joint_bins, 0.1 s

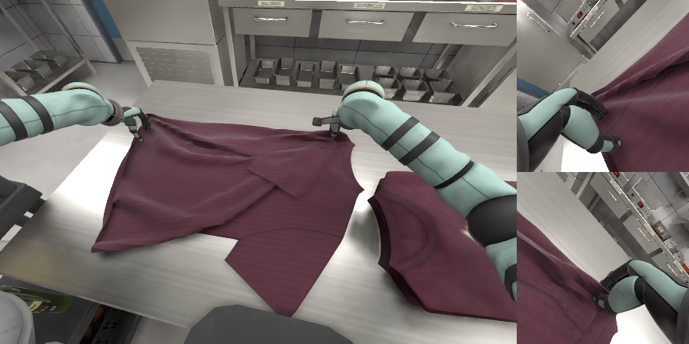R joints 72 30 -47 77 61 -92 79, 662 -85 23, 0 0 -100, 100 0 0, 0, tips 13 37 102, 17 48 105, 5 48 105. L joints 69 89 -76 87 86 -42 49, 583 488 23, 1 0 -100, -98 -17 -1, 39, tips 13 -13 104, 18 -65 105, 4 -65 105. Torso joints 181. Base. Head 12 42. Camera 181 19 468, 57 15 -81, 20 -98 -4

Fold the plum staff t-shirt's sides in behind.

128 128 128 128 128 128 128 0 128 128 128 128 128 128 128 128 128 127 127 128 128 127 129 128 123 128 128 128 128 128 128 128 128 128 128 128 128 128 128 128
